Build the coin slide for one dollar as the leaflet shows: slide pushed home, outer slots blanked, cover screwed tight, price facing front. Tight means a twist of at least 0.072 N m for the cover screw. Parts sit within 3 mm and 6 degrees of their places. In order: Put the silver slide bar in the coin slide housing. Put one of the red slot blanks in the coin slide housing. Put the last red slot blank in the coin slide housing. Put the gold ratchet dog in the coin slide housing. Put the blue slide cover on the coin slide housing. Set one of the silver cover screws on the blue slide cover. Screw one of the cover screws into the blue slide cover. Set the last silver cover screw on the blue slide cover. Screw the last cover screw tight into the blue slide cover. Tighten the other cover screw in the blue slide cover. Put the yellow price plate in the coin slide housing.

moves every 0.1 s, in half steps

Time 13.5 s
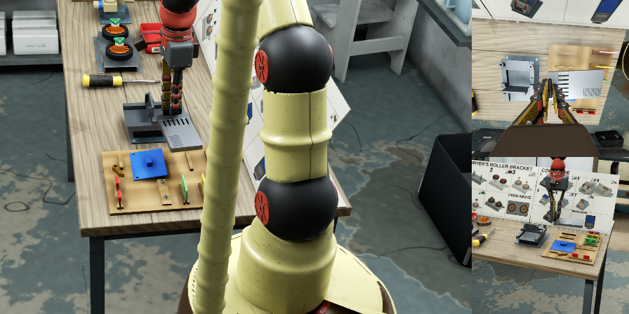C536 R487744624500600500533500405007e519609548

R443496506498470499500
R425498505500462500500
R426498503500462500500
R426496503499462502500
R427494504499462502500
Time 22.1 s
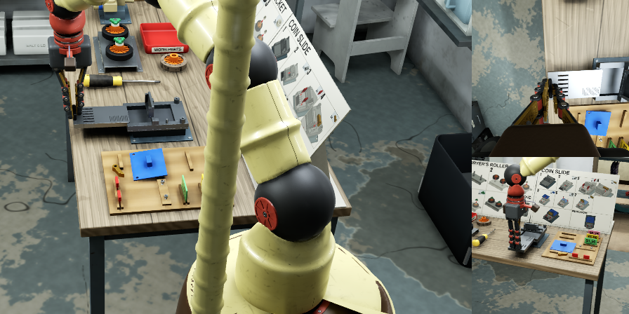C536 R429759637503600502597497523007e485638562

R521496504
R519494503
R517494504
R517496504
R519496503
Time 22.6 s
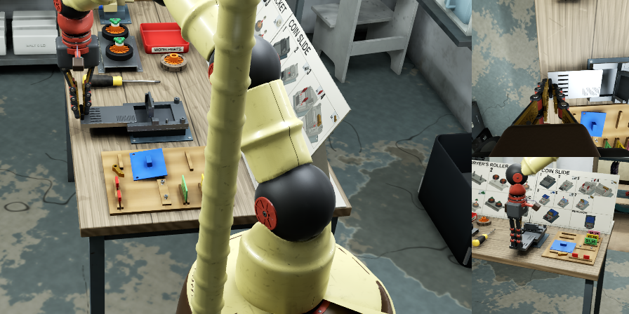C536 R434759638503600502597497523007e488637563

R519496503
R519496503
R519496503
R518496505
R517496504
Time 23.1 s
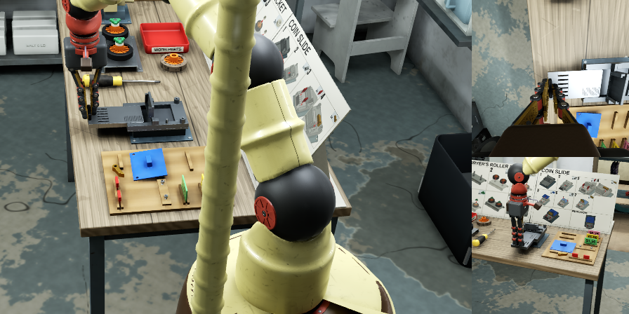C536 R438759639503600502597497522007e490636564

hold
hold
hold
R509496501
R516496501501498498500
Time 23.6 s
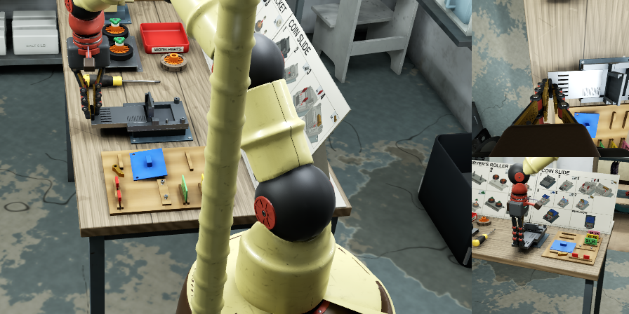C536 R439760640503600502597496522007e490636564

R521496502
R521496502
R521496502
R519496501
R513496499
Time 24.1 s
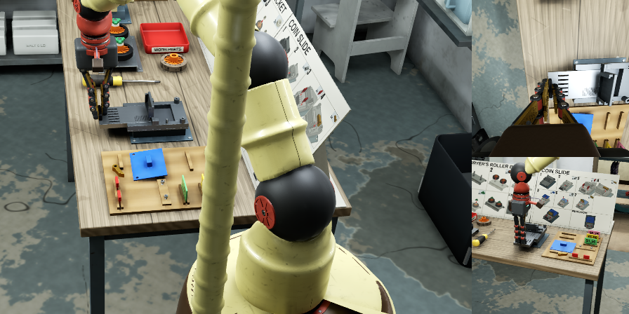C536 R444760641504600502597496523007e492635564

hold
R503498499498500499500
hold
hold
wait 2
R509496501
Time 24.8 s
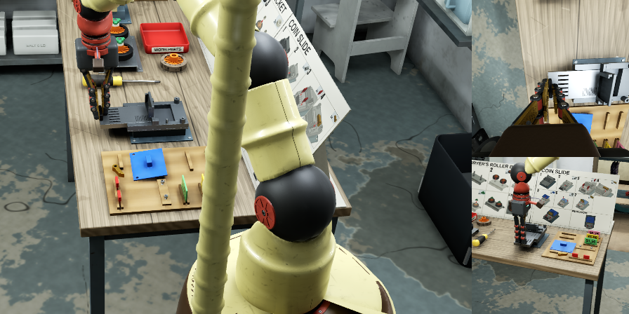C536 R444760641504600502597496523007e492635564

R515496503
R521496504
R522496503
R521496504
R519496503499500497500
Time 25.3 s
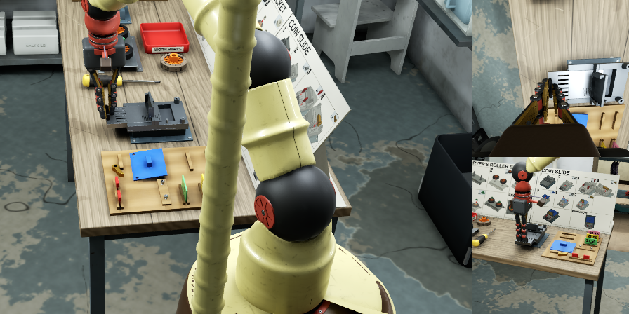C536 R448760642504600502597496523007e494634565

hold
hold
hold
R511496502
R518496502
R522496503
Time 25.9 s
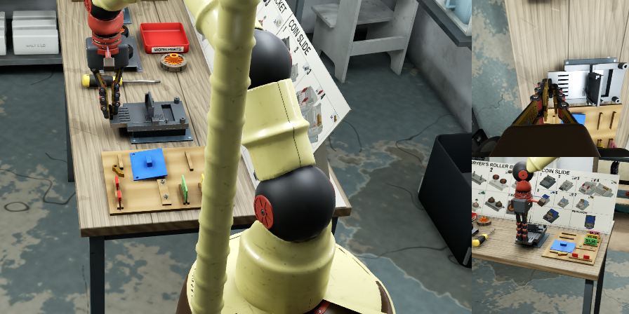C536 R450760642504600502597496523007e496634565

R519498503
R518496502
R518496502
R519498503
R519498503
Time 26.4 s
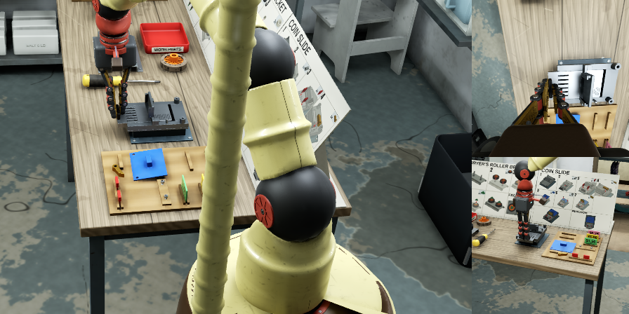C536 R454760643504600502597496523007e498633565

hold
R507498500
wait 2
R507498500
R509498501
R511498502
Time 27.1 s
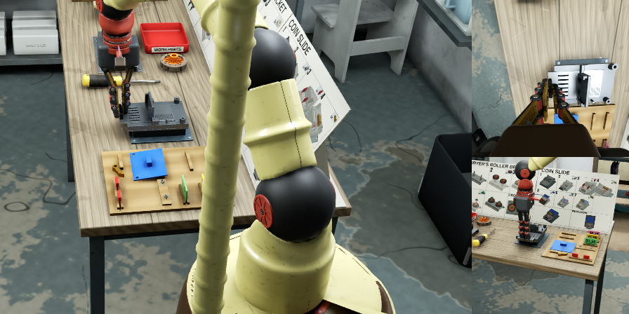C536 R455760644504600502597496523007e498633566

R511496502
R513496502
R515496503
hold
hold
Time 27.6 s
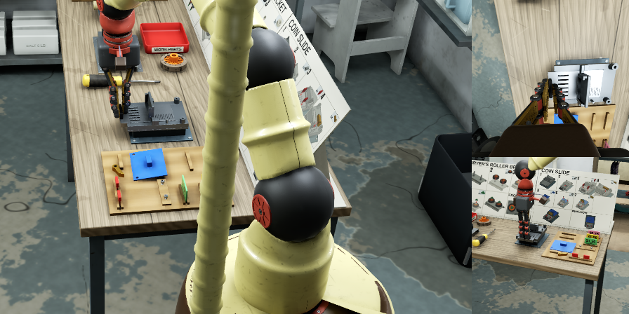C536 R455760644503600501597496523007e499632566

hold
R511494502
R507496500501498498516
hold
R507496500
hold
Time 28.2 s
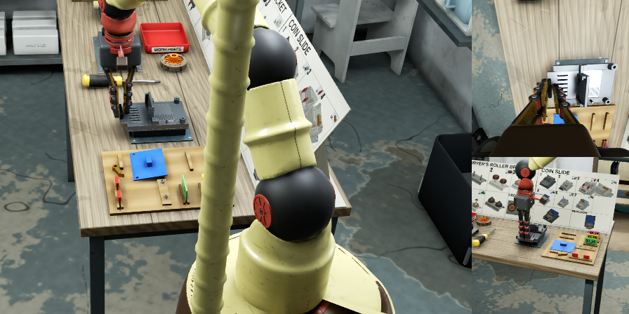C536 R456759644503600501597497523014e499632566

hold
hold
hold
hold
hold
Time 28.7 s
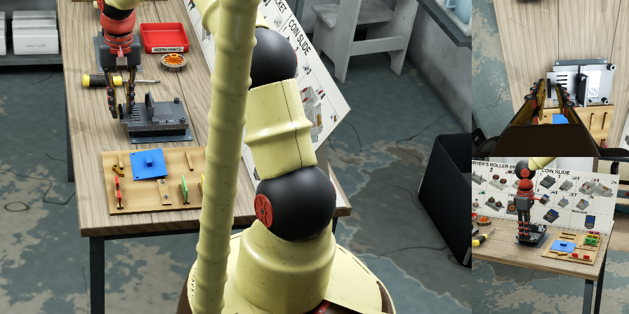C536 R456760644504600502597496523023e499633566

hold
R501482498
R499468497
R500458493
R501462484499500502500
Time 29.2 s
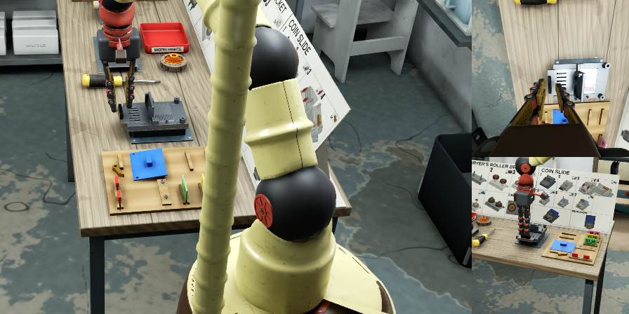C536 R456754643504600502597496523023e499630564

R498468467497500505500
R496472449497502508500
R499486437
R502496432499500502500
R505506431
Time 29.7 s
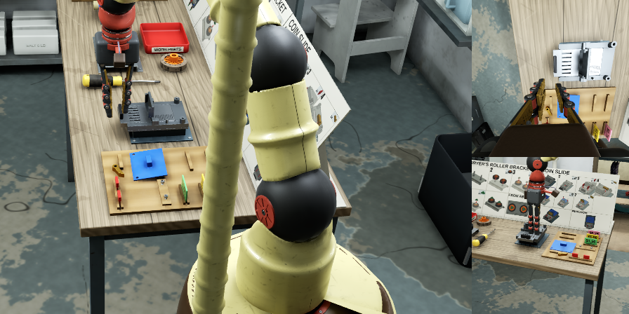C536 R455750629500600501597500523023e502621556

R502508432
R504508433
R504506436
R504502457
hold
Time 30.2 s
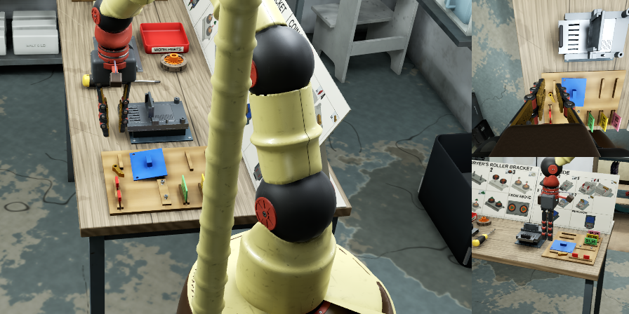C536 R455752615500600501597500523023e502616548

hold
R503500502
hold
hold
hold
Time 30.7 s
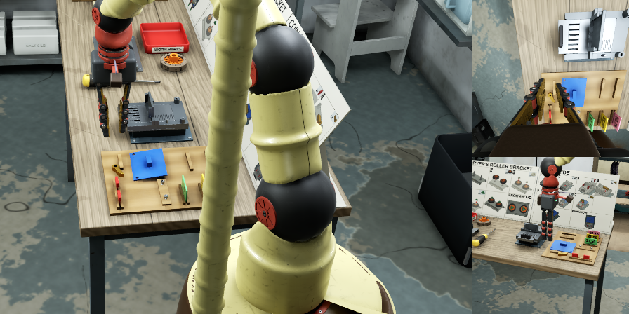C536 R455753615500600500597500523023e502616548

hold
R508500477
R513506456
R514508442
R512506443
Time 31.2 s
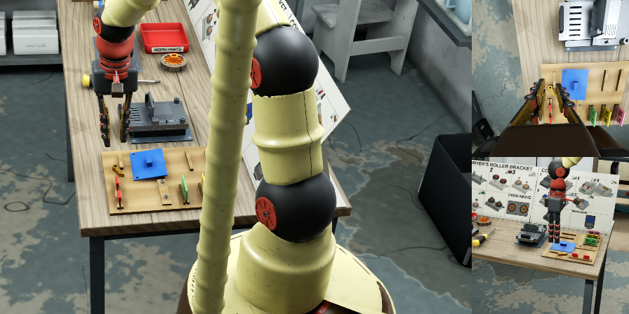C536 R457755606500600501597500523023e503614544

R512510443
R512514446
R515514445
R515512445
R513508444
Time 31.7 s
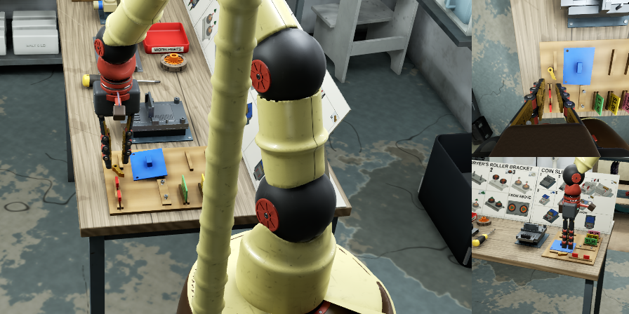C536 R460758592500600501597500523023e504611538

R512508446
R509504465
R506500487
hold
hold
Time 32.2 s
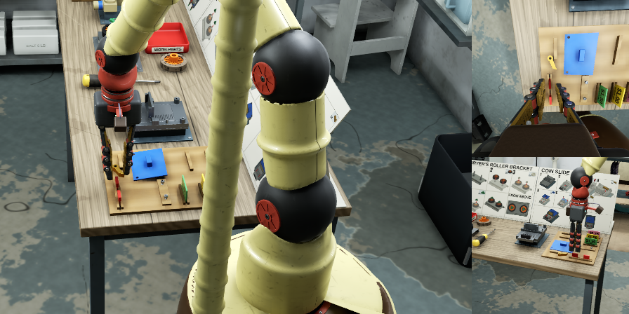C536 R461760586500600500597500523023e504609535

hold
hold
hold
R503506499499500502494
R503514499
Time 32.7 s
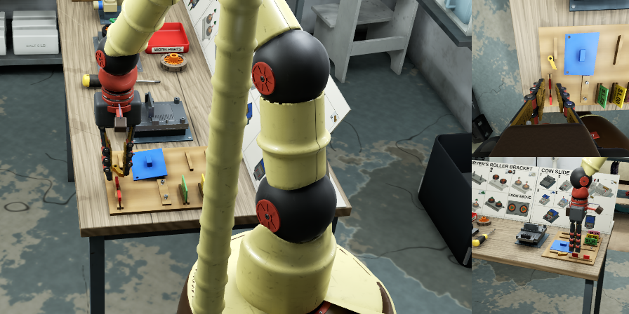C536 R461761586500600500597500523023e504610535

R503520499
R503520499500502500500
R502522497
R503520495
R502510497501500503500
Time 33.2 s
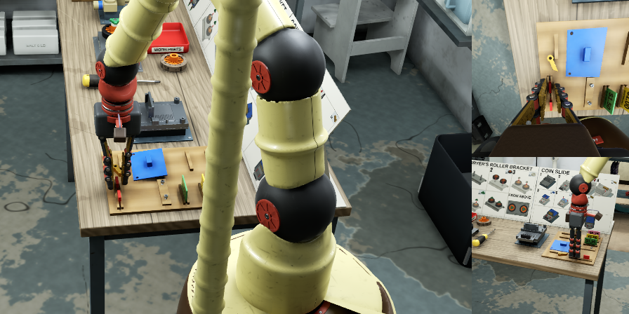C536 R461767586500600500598500522017e502613538

hold
hold
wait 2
R503498499500500500482
hold
hold
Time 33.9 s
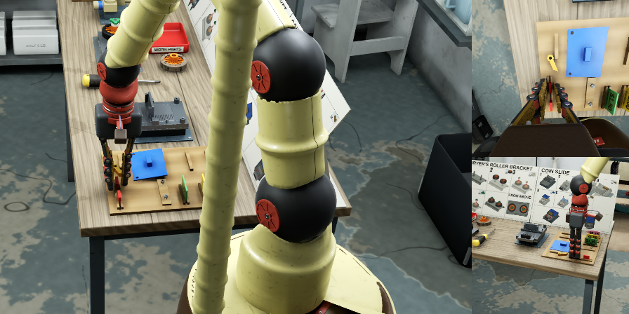C536 R461767586499600500598501522015e502613538

R503496499
hold
hold
hold
hold
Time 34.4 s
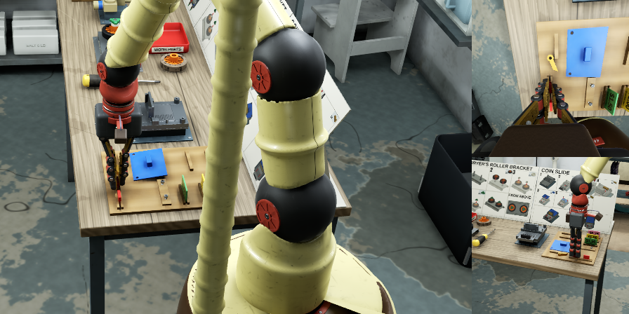C536 R461767586499600500598501522005e502613538

hold
hold
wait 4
R503488499
R503482499
R503476499
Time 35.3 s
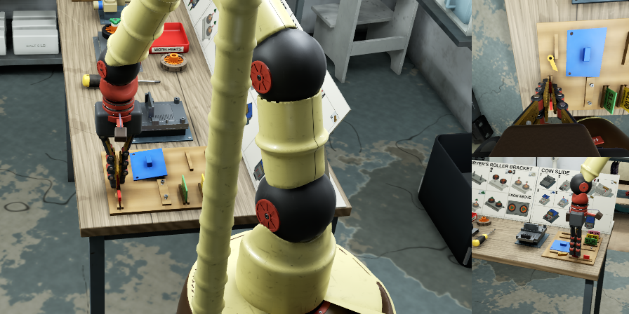C536 R461765586499600500598501522005e503612537

R502476501500502500500
R499460516500514500500
R501444532501528498500
R502440540499536497500
R504450541498538499500
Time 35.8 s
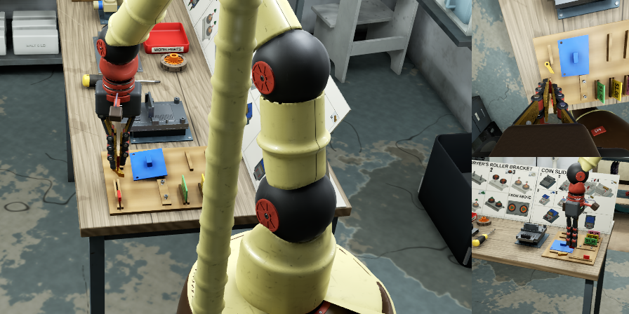C536 R461755591500600500600500506005e506608535

R504468541500538500500
R506484542500536500500
R508492542500536500500
R508492542500538500500
R508490542503538499500
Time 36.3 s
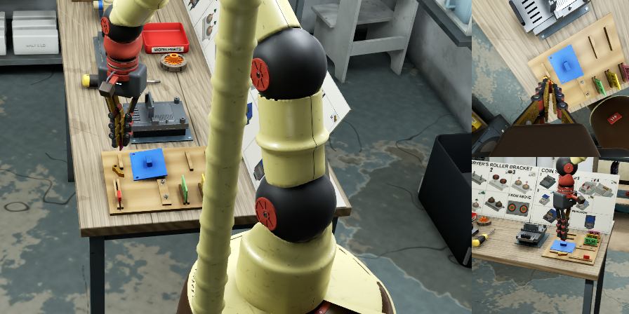C536 R462751602500600499596500472005e507610540

R509490540503536499500
R508492539502536501500
R507492540502538501500
R508494542500538500500
R507494543500536500500
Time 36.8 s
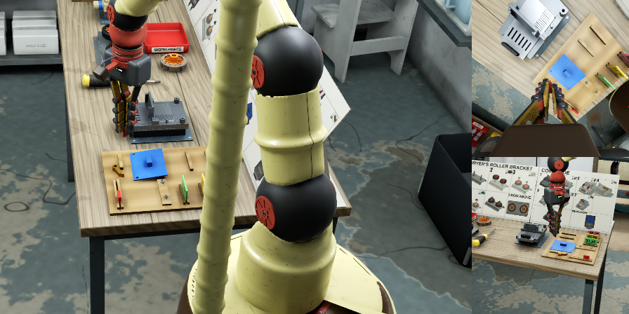C536 R463749613500600500582500442005e507612545

R508492542500536500500
R508492542502538501500
R507492540503538499500
R505492539501538498500
R505492539500536500500
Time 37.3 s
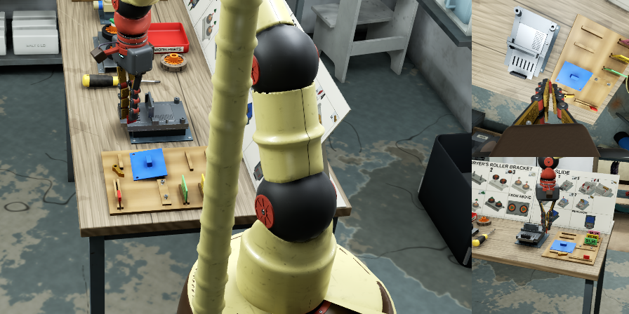C536 R464748623501600500558500418005e507616551

R507494540502536501500
R507496540502536501500
R508500539502534501500
R504510537500528500500
R501520534500522500500
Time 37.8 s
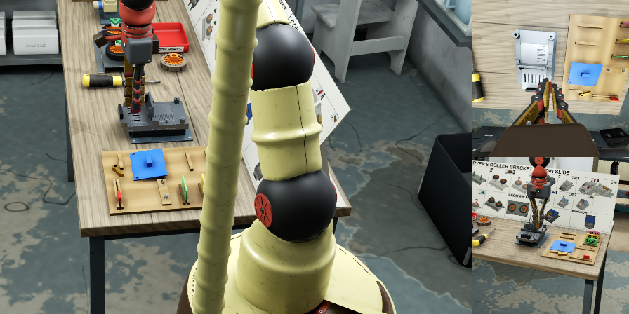C536 R465749634500600500531500405005e507620557

R500526529500516500500
R500522522502510501500
R501520510502506501500
R502516501
R501510498
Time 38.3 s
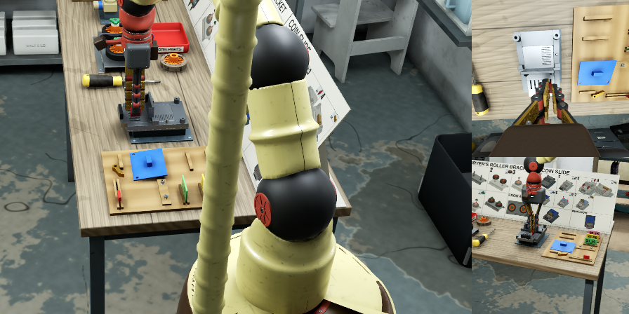C536 R465756639500600500522500402005e505626562

hold
hold
R503496499
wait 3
R502498497
R503500495
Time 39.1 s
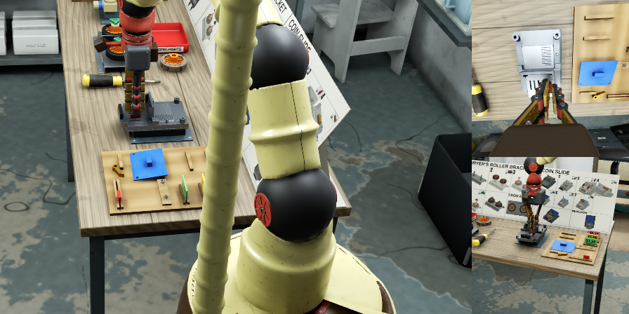C536 R465756639500600500522500402005e505626563

R503502495
R502502497
hold
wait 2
R504496498
hold
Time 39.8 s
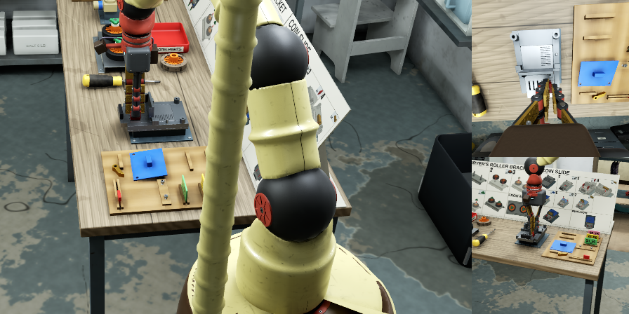C536 R465757638500600500522500402005e505626563

hold
hold
R501498498502500501500
hold
R499498497
hold
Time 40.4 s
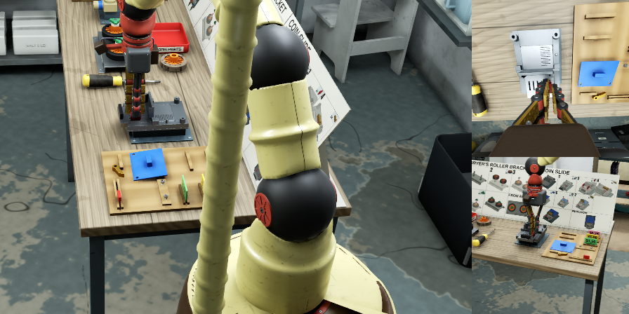C536 R465757638500600501522501402004e505626562

hold
R503496499
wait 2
R501498498
R501500498
R503502499
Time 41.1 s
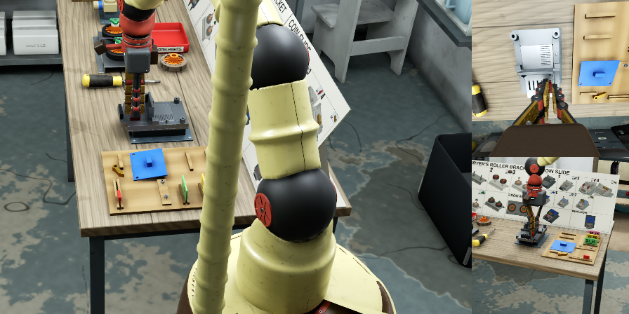C536 R465757638500600501522501402004e505626562

hold
R503500499
R504500498
hold
hold
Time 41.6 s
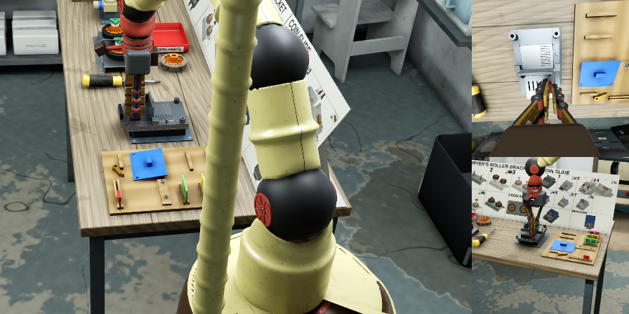C536 R465758638499600501522501402004e505627563

R503498499
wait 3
R503498499
R503500499
hold
R503500499
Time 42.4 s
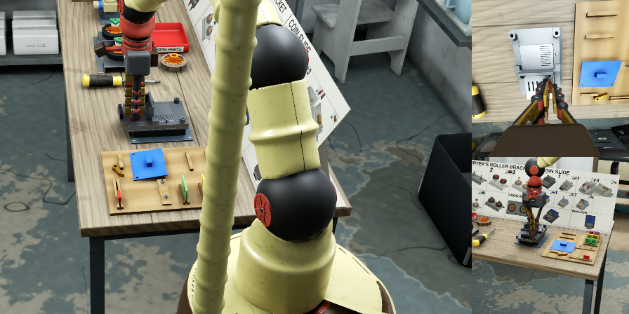C536 R465759638500600500522501402004e505627563

R503500499
R504502498
hold
R503500499
hold
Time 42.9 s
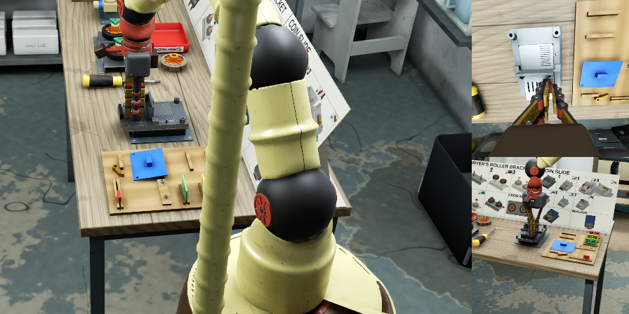C536 R465760638500600501522501402004e505627563

hold
hold
R502498497
R502500497
hold
R503502499499500502500
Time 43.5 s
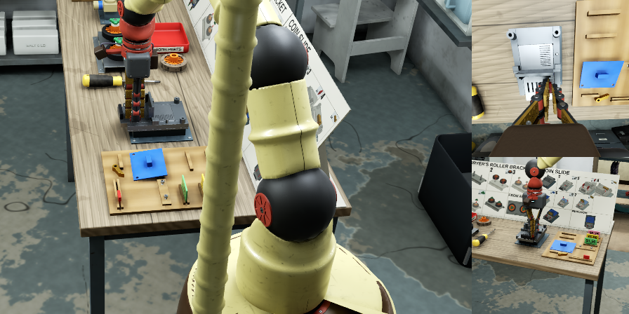C536 R465760638500600501522501402004e505628563

hold
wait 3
R503502499
hold
R504504498
hold
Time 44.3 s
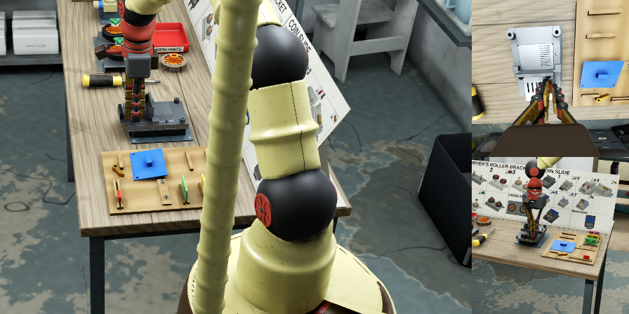C536 R465761638499600500522501402004e505628564

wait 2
R501508498
R501512498
R501516498
R501518498
R502520497
